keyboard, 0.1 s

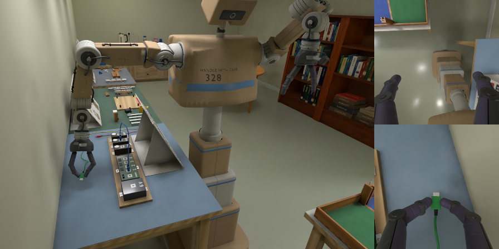R -414 637 828, 4 90 -43, -100 0 -9, 12, tips 0 -16 146, 0 13 146. L 434 255 887, 0 100 0, -93 0 -36, 126, tips 0 75 146, 0 -74 147. Base. Camera 705, 2 43 90, 100 -4 0

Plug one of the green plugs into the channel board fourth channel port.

R> d2 w9 i3 e2 x12
